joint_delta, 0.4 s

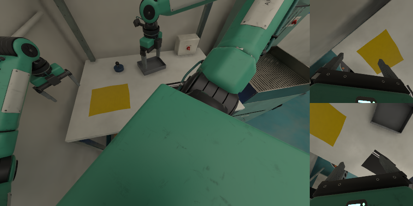R joints 12 119 -14 128 113 -73 29, 375 -452 244, 0 0 -100, 0 -100 0, 110. L joints 71 -3 -56 72 58 -115 60, 630 -82 188, 0 0 -100, -3 -100 0, 110. Torso joints 658. Camera 93 -60 584, 30 -44 -85, -83 -56 0

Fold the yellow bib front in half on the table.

R499500502499500499500500 L415502505547432508278500
